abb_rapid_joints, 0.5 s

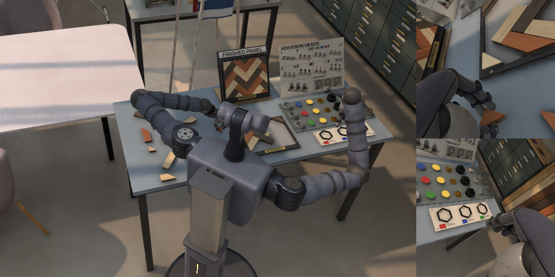R joints 77 36 -30 99 51 -115 32, 571 -254 361, 0 0 -100, 100 0 0, 96, tips 15 -12 123, 21 106 124, 4 106 125, -13 107 122, -28 104 102. L joints 91 73 -111 117 58 -40 38, 494 289 55, 0 0 -100, -93 36 0, 14, tips 15 -33 124, 24 -61 125, 6 -62 125, -10 -40 62, -21 -39 56. Torso joints 703. Base. Camera -859 -386 1530, 61 34 -72, 52 -85 5
T_ROB_R: MoveAbsJ [77.1,35.7,-29.8,98.6,51.3,-115.3,32.4], vmax, fine, tool0;
T_ROB_R: g_MoveTo 96.0;
T_ROB_R: Set_thumb [15.0,-12.0,123.1];
T_ROB_R: Set_index [21.1,105.7,124.2];
T_ROB_R: Set_middle [4.0,106.2,125.3];
T_ROB_R: Set_ring [-12.5,106.7,121.6];
T_ROB_R: Set_little [-28.1,104.4,102.2];
T_ROB_L: MoveAbsJ [91.0,73.4,-111.1,117.4,58.2,-40.0,37.7], vmax, fine, tool0;
T_ROB_L: g_MoveTo 13.7;
T_ROB_L: Set_thumb [15.0,-32.7,123.9];
T_ROB_L: Set_index [23.8,-61.1,125.1];
T_ROB_L: Set_middle [6.0,-61.7,124.9];
T_ROB_L: Set_ring [-9.7,-40.3,61.9];
T_ROB_L: Set_little [-20.7,-39.0,55.8];
Set_torso [703.3];
Set_base [0.0,0.0,0.0];

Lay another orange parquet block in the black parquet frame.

T_ROB_R: MoveAbsJ [77.1,35.7,-29.7,98.6,51.4,-115.4,32.5], vmax, fine, tool0;
T_ROB_R: Set_thumb [14.9,-11.9,123.1];
T_ROB_L: MoveAbsJ [87.1,45.2,-103.7,112.9,43.8,-68.8,84.5], vmax, fine, tool0;
T_ROB_L: g_MoveTo 0.0;
T_ROB_L: Set_thumb [15.9,-43.5,120.8];
T_ROB_L: Set_index [22.7,-55.1,123.4];
T_ROB_L: Set_middle [6.0,-56.8,123.2];
T_ROB_L: Set_ring [-9.6,-41.3,57.2];
T_ROB_L: Set_little [-20.6,-39.6,52.3];
Set_base [0.1,0.0,0.0];
